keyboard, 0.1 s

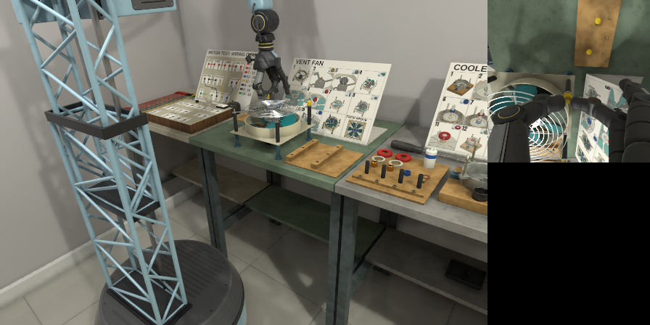R 70 368 1343, -1 100 -1, 67 1 74, 7, tips 0 -18 158, 30 95 176, 0 13 160, -30 95 176. Camera 1322, -4 45 89, 100 8 0

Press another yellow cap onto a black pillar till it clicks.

> f1 x7
